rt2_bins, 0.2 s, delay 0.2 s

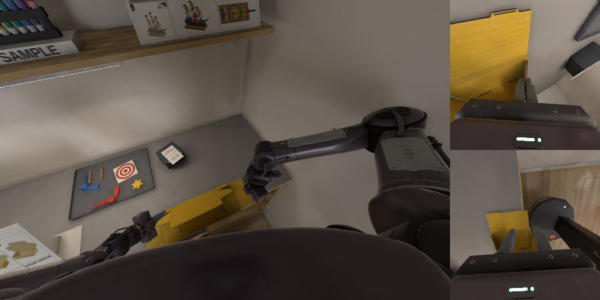R 336 -163 921, 0 0 -100, -96 -28 0, 40. L 329 252 845, 58 -47 -66, 81 24 54, 2. Base. Head -9 54. Camera 125 -10 1588, 57 -9 -81, -15 -99 0

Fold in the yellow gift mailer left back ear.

0 128 128 128 128 128 128 162 132 129 129 120 152 127 255 128 128 128 128 128
